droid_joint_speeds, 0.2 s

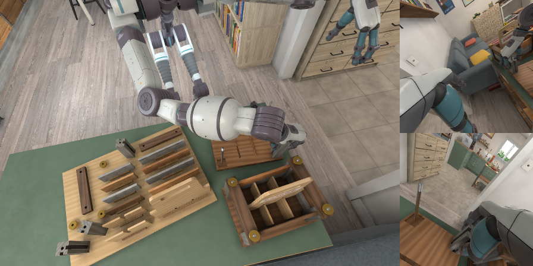R joints 105 1 -51 62 71 -79 -34, 868 204 839, 0 0 -100, 16 99 0, 28, tips 22 33 153, 34 81 154, 10 81 154. L joints 83 72 -13 110 71 -94 24, 679 499 1046, 0 1 -100, -100 -1 0, 119, tips 21 14 152, 30 -130 154, 6 -130 154. Torso joints 280. Camera 1088 -155 1523, -49 11 -86, 34 94 -7

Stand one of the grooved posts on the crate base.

[0.00, 0.00, 0.00, 0.01, 0.00, 0.00, 0.01, 0.88, -0.017, -0.146, 0.050, 0.006, 0.075, 0.022, 0.009, 0.066, 0.029, 0.00, 0.00, 0.00, 0.00, 0.00, 0.00, 0.00, 0.00, 0.000, 0.000, 0.000, 0.000, 0.000, 0.000, 0.000, 0.000, 0.000, 0.000]
